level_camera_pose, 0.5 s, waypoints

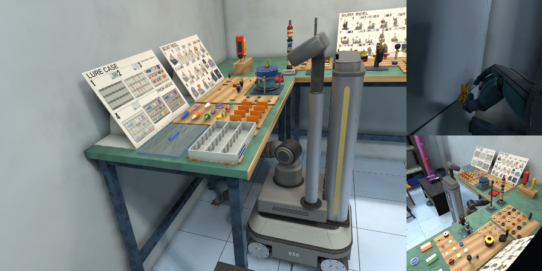R -42 1203 1535, -13 74 66, -98 0 -19, 13, tips 14 21 91, 14 58 92, 6 37 62. Base. Camera 1223, -5 42 91, 99 11 0
R490801634487574566402500481013t500500500i500500500m500500500 B500500500

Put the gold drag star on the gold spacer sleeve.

R490803634487574566402500481010t500502500i501498500m500500501
